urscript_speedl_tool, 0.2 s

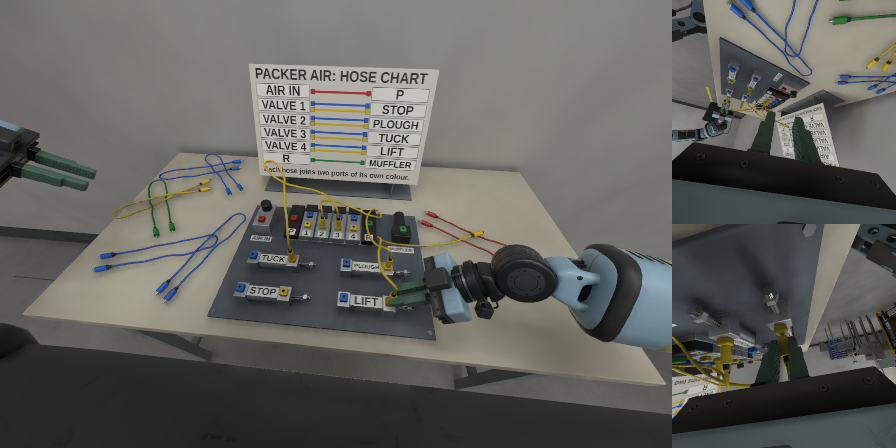R 124 445 181, -76 64 7, -10 -1 -100, 13. L -479 270 341, 72 67 18, -25 0 97, 25. Base. Head 5 50. Camera 522, 0 76 64, 100 0 0

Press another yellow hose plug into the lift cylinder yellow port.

speedl(in_tool([0.030, 0.000, 0.027, 0.01, -0.01, -0.01]), a=5) # right
rq_move(255) # right
speedl(in_tool([0.000, 0.000, 0.000, 0.00, 0.00, 0.00]), a=5) # left
rq_move(197) # left
set_base([0.000, 0.000, 0.00])
set_head([0.00, 0.00])
